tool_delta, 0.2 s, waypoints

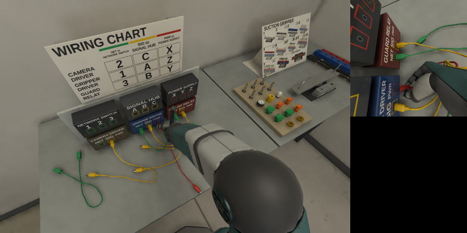R -68 643 429, -72 44 53, 61 77 20, 0, tips 12 37 124, 16 59 125, 7 45 62. Base. Head 63 53. Camera 692, 0 80 61, 100 0 0

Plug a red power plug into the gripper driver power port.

R497501495501498495500t503508498i501492498m500500500 B500500500
